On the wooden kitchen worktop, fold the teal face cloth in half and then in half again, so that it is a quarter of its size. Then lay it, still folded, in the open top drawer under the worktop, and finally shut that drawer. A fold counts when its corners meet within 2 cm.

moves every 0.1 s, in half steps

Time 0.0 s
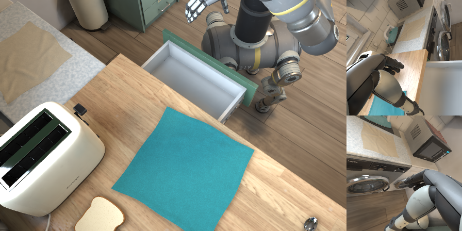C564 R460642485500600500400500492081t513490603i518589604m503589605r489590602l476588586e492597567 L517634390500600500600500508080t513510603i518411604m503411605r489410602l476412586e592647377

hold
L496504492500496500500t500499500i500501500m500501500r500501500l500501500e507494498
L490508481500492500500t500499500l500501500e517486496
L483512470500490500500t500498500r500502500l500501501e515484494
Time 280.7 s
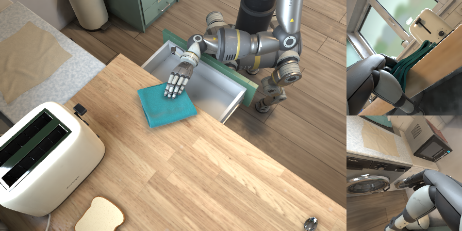C564 R460645485500600500400500492081t513490603i518589604m503589605r489590602l476588586e489601567 L490701369468562429526578557080t513510603i518410604m503410605r490410602l477413587e590688415

L503488503
L505486504t500499500i500504501m500503500r500502500l500501500
L505486507t500498501i500502501m500501500r500505500l500502501
L504488508499500502500t500489503i500506502m500505500r500507500l500503502
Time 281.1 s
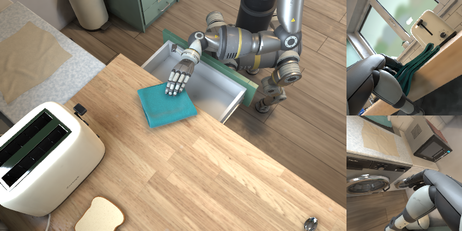C564 R460645485500600500400499492081t513490603i518589604m503589605r489590602l476588586e489601567 L491698370468563429526578557080t513509604i518413605m503412605r490413602l477417588e591688415

L504490508t500483503i500509502m500507500r500508500l500503502
L504492508496500502500t500487503i500508502
L504492508496500502500t499504499i500497499m500501500r500501500l500501500
L502492507496500502500t499506498i500497499m500502500r500503500l499502501
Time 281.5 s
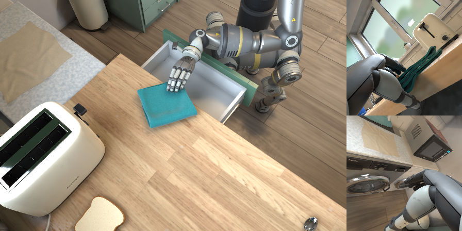C564 R460645485500600500400499492081t513490603i518589604m503589605r489590602l476588586e489601567 L492696372467560428525580555069t513499606i518418606m503417605r490419602l478421590e592688415

L503492505496500502500t500502498i500501499m500505500r500505500l499504502
L505492504t500494499i500508499m500507500r500507500l499505502
L503492503499500502500t500491499i500510499m500508500r500505500l500505501
L502492501497500500500t500491500i500510500r500505500l500505500
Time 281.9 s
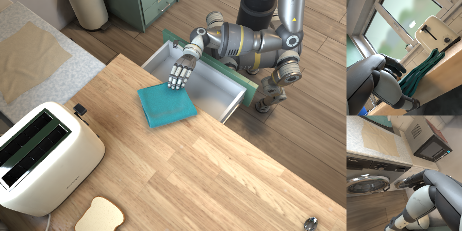C564 R460645485499600500400499492081t513490603i518589604m503589605r489590602l476588586e489601567 L492694373466559426524581553055t513494605i517427605m504425605r490426602l477427592e593688415

L502492501t500497500i500504500m500505500r500505500l500504500
L500490500t500496500i500504500m500505500r500505500
L498488499t500501500i501500500m500502500l500502500
L498488499t500496500i500503500r500505500l500504500
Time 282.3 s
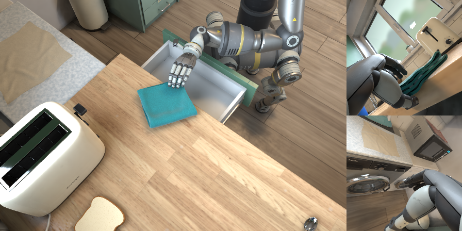C564 R460645485500600500400499492081t513490603i518589604m503589605r489590602l476588586e489601567 L492692373466558426525581553048t513491605i518431605m504430605r490432602l477431592e593688415

L498490499t500500499i500501500m500501500r500501500l500501500
L500492497t500498500r500501500l500501500
Lt500493500i500504500m500504500r500504500l500503500
Lt500499500i500501500m499500500r500499500l500499500
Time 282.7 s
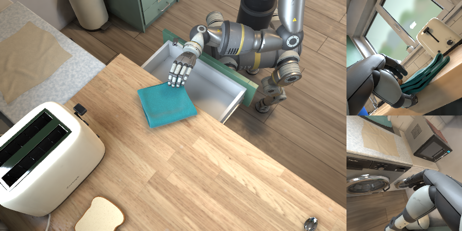C564 R460645485500600500400499492081t513490603i518589604m503589605r489590602l476588586e489601567 L492691372466558426525581553041t513486605i518434605m504432605r490435602l477434592e593688415

Lt500501500m500501500
Li500498500l500497500
hold
L500498500t500499500i500501500m500502500r500501500l500501500
L500496497506500500500t500496500i500502500m500501500r500504500l500504500e501496490
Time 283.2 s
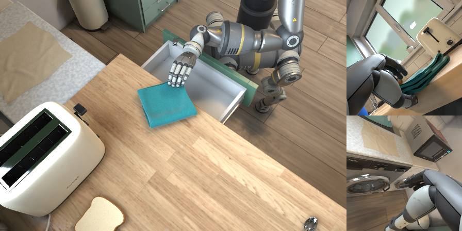C564 R460645485500600500400499492081t513490603i518589604m503589605r489590602l476588586e489601567 L492691372466558426525581553043t513488605i518433605m504433605r490432602l477431592e593688415

L500494494510500498500t500491499i500505500m500502500r500506500l500506500
L500492494512500495500t500497500i500502500m500503500r500502500l500501500
L498492496515502494500t500498500i500502500m500502500r500503500l500503500
L498492496516502493500t500494499i500504499m500503499r500504500l500504500
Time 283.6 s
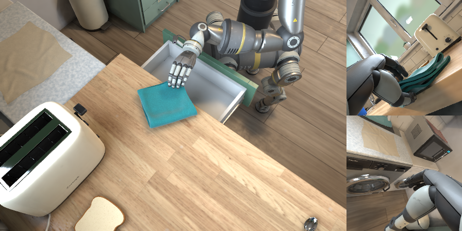C564 R460645485500600500400499492081t513490603i518589604m503589605r489590602l476588586e489601567 L492690372468566432527576560035t513483604i518436605m504435605r490437602l477435592e592687413

L500494497518500491500t500498500i500503500m500503500r500503500l500502500
L498496499515500492500t500497500i500505500m500505500r500505500l500504500
L499498502512500495500t500498501i500505501m500505501r500505500l500504500
L502500501509500495500i500505500m500508500
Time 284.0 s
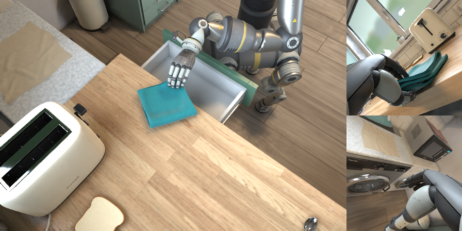C564 R460645485500600500400499492081t513490603i518589604m503589605r489590602l476588586e489601567 L492689372471574439531567567026t513480604i518441605m504440605r490443602l477440592e591686412

L505504504507500498500t500495500i500505500m500506500r500505500l500505500
L503504505503500500500t500495500i500506500m500506500r500505500l500505500
L502506507t500495500i500505500m500505500r500505500l500505500
L500504506t500495500i500506500m500505500r500505500l500506500
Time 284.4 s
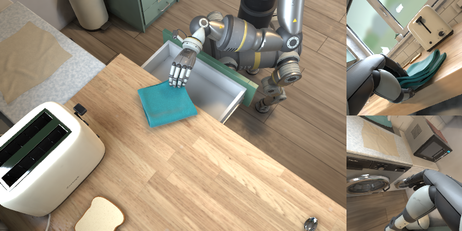C564 R460645485500600500400499492081t513490603i518589604m503589605r489590602l476588586e489601567 L493690373472576442532565569014t513475605i518448606m504447606r490449602l477446592e591687412

L500504503t500495500i500507500m500506500r500505500l500505500
L500504503t500494500i500507500m500506500r500505500l500506500
Lt500493499i500508499m500506499r500505500l500506500
L502502501t500491499i500509498m500507499r500505500l500506500
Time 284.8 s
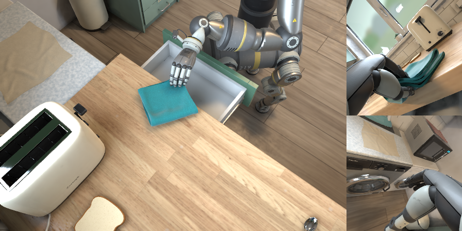C564 R460645485500600500400499492081t513490603i518589604m503589605r489590602l476588586e489601567 L493691373472576442532565569008t513473606i518452607m503452606r490454602l477453592e591687413

Lt500496499i500510498m500507499r500505500l500506500
Li499505499m500508499r500506500l500506500
Lt500493498
Lt500484496i499507498m500504497
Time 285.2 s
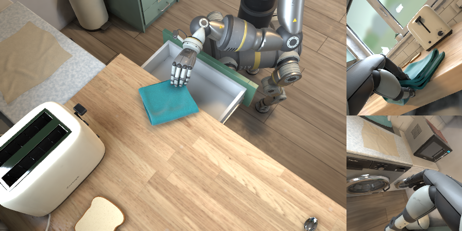C564 R460645485500600500400499492081t513490603i518589604m503589605r489590602l476588586e489601567 L493691373472576442532565569008t513476606i518455606m503457607r489460603l477460592e591687413

Lt501478494i499510497m501504497r500502499
L500498500t502475492i499512496m501506496
L498490499
L498482496
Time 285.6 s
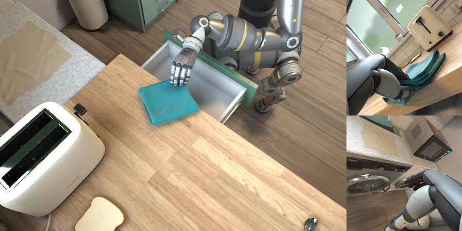C564 R460645485500600500400500492081t513490603i518589604m503589605r489590602l476588586e489601567 L493689373472576442532565569005t513473606i518455606m504455607r489461602l477461592e591687413

L498476496
L498474496
L498474496
L498474496e493492484
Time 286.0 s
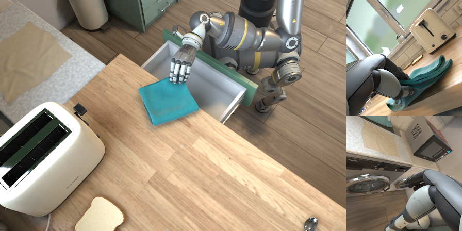C564 R460645485500600500400499492081t513490603i518589604m503589605r489590602l476588586e489601567 L492684372472576442532564569005t513473606i518455606m504455607r489461602l477461592e590686411

L497472495e491490482
L497472495e490494487
L497470495t501477492e489496491
L497468497500500497500
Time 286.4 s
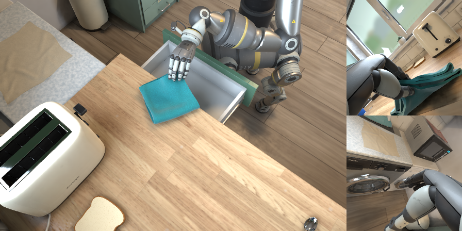C564 R460645485500600500400500492081t513490603i518589604m503589605r489590602l476588586e489601567 L492679371472576442532565569005t513473606i519455606m504455607r489461602l477461592e588685408

L497466497
L497464497
L497464497500502500500
L496462499500504500500
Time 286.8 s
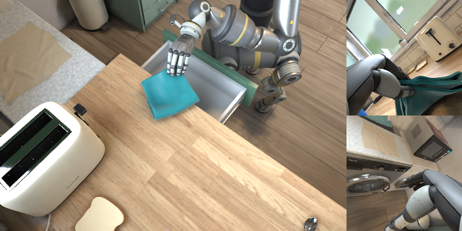C564 R460645485500600500400500492081t513490603i518589604m503589605r489590602l476588586e489601567 L491670371472577442533564569005t513473606i518455606m504455607r489461602l477461592e584684406

L494458498500506500500
L493452499500506500500e484484476
L491448498500508500500e479482472
L490448499501508498500e477482475
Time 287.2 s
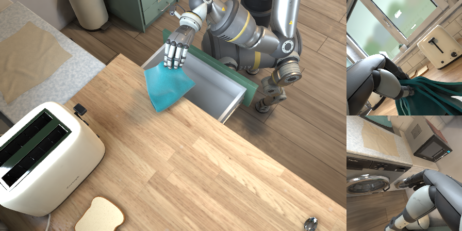C564 R460645485500600500400500492081t513490603i518589604m503589605r489590602l476588586e489601567 L489660370470577444537564567005t513473606i519455606m504455607r489461602l477461592e581681401

L490450499501508498500e477482478
L493450499500508500500e480482478
L496458499500508500500e483484480
L494468500502508501500e487486484
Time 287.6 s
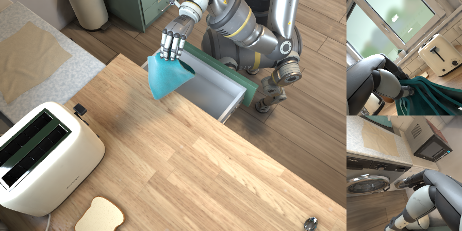C564 R460645485500600500400500492081t513490603i518589604m503589605r489590602l476588586e489602567 L488650370467577446541563566005t513473606i519455606m504455607r489461602l477461592e576677397

L497480500e494490492
L500492500500502500500
hold
hold
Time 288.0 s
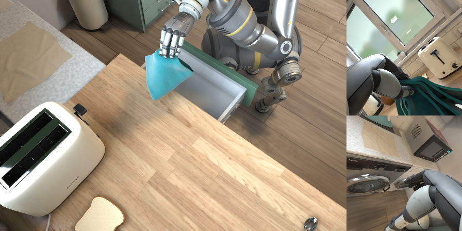C564 R460645485500600500400499492081t513490603i518589604m503589605r489590602l476588586e489601567 L487649370466577447542563565005t513473606i519455606m504455607r489461602l477461592e576676395

hold
hold
hold
hold
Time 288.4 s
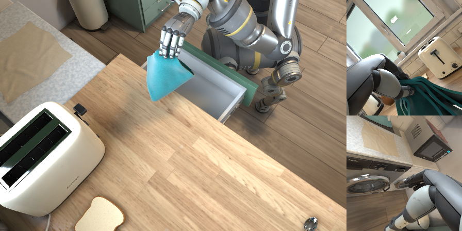C564 R460645485500600500400499492081t513490603i518589604m503589605r489590602l476588586e489601567 L487649370466577447542563565005t513473606i519455606m504455607r489461602l477461592e576676395

hold
hold
hold
hold
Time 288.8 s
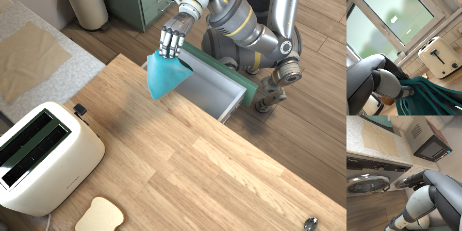C564 R460645485500600500400499492081t513490603i518589604m503589605r489590602l476588586e489601567 L487649370466577447542563565005t513473606i519455606m504455607r489461602l477461592e576676395

hold
hold
hold
hold
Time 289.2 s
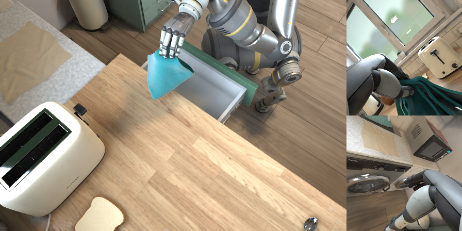C564 R460645485500600500400499492081t513490603i518589604m503589605r489590602l476588586e489601567 L487649370466577447542563565005t513473606i519455606m504455607r489461602l477461592e576676395

hold
hold
hold
hold
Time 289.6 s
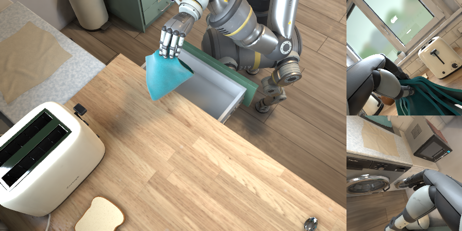C564 R460645485500600500400499492081t513490603i518589604m503589605r489590602l476588586e489601567 L487649370466577447542563565005t513473606i519455606m504455607r489461602l477461592e576676395

hold
hold
hold
hold
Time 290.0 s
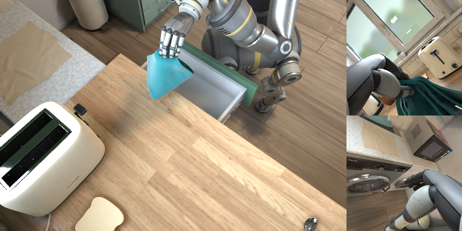C564 R460645485500600500400499492081t513490603i518589604m503589605r489590602l476588586e489601567 L487649370466577447542563565005t513473606i519455606m504455607r489461602l477461592e576676395

hold
hold
hold
hold
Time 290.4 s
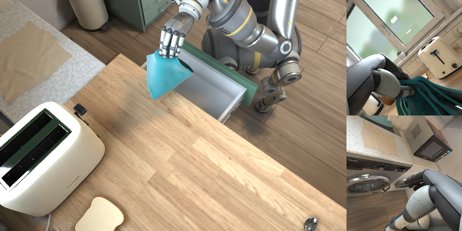C564 R460645485500600500400499492081t513490603i518589604m503589605r489590602l476588586e489601567 L487649370466577447542563565005t513473606i519455606m504455607r489461602l477461592e576676395

hold
hold
hold
hold
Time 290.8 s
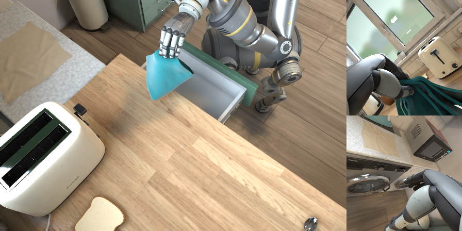C564 R460645485500600500400499492081t513490603i518589604m503589605r489590602l476588586e489601567 L487649370466577447542563565005t513473606i519455606m504455607r489461602l477461592e576676395

hold
hold
hold
hold
L499496502500504500500
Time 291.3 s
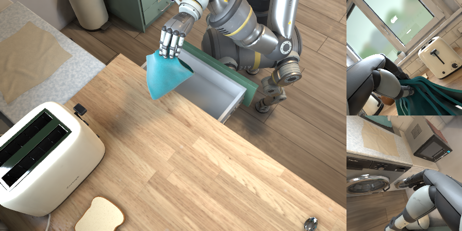C564 R460645485500600500400499492081t513490603i518589604m503589605r489590602l476588586e489601567 L487649370466577447542563565005t513473606i519455606m504455607r489461602l477461592e576676395

L499492502501510498500
L497490503501514498500
L499488504500514500500
L498488506500514500500
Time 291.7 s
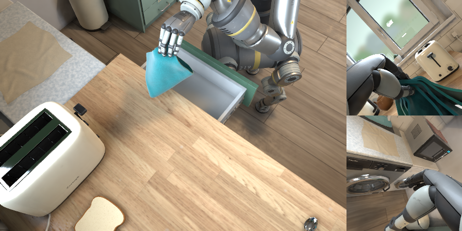C564 R460645485500600500400499492081t513490603i518589604m503589605r489590602l476588586e489601567 L487647371462578450548563562005t514473606i519455606m504455607r489461602l477461592e578675394

L496486505500516500500
L499488504501518498500
L499488504501520498500
L499488507500520500500
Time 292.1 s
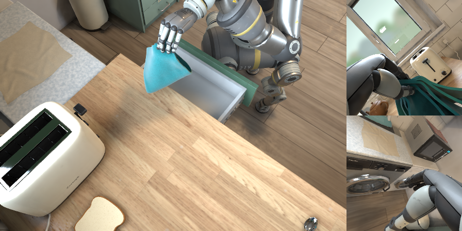C564 R460645485500600500400500492081t513490603i518589604m503589605r489590602l476588586e489601567 L486645372457578455555562556005t514473606i519455606m504455607r489461602l477461592e580673392

L498490509500520500500
L499492507503522500500
L499494507501524498500
L501498508500524500500
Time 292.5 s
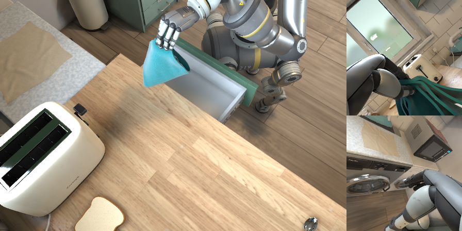C564 R460645485500600500400500492081t513490603i518589604m503589605r489590602l476588586e489601567 L486643374450579464564561546005t514473606i519455606m504456607r489461602l477461592e584671391

L501500511500524500500
L500500513501524498500t500477492
L500498513501524498500
L501500514500526500500
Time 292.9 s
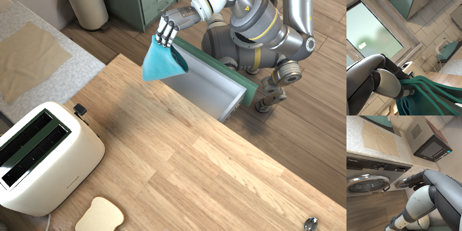C564 R460645485500600500400500492081t513490603i518589604m503589605r489590602l476588586e489601567 L485642377445579474572561534005t515473606i519455606m504456607r489461602l477461592e589669389

L501500517500526500500
L501498517500526500500
L501500517500526500500
L503500518501528498500
